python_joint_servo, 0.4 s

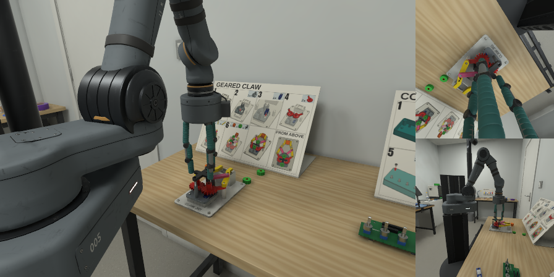R joints -50 -19 18 139 -7 27 93, 253 350 94, 0 0 -100, -52 -86 0, 57. Torso joints 747. Base. Camera 324 -262 399, -9 94 -34, 100 8 -4
arm.servo_j([-0.869, -0.324, 0.306, 2.418, -0.126, 0.479, 1.620])
arm.gripper.move(0.057)
torso.move(0.747)
base.move(0.000, 0.000, 0.000)

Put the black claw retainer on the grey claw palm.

arm.servo_j([-0.873, -0.321, 0.326, 2.406, -0.131, 0.479, 1.624])
arm.gripper.move(0.044)
